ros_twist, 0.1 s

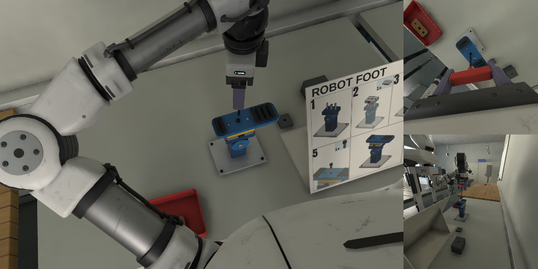R 546 -226 295, 0 0 -100, 74 -68 0, 75. Base. Camera 246 33 785, 45 -23 -86, -57 -82 -8

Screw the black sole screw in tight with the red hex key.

twist: {linear: {x: -0.005, y: 0.004, z: -0.012}, angular: {x: 0.00, y: 0.00, z: 0.00}}
gripper: {position: 0.066}
cmd_vel: {linear: {x: 0.000, y: 0.000}, angular: {z: 0.00}}
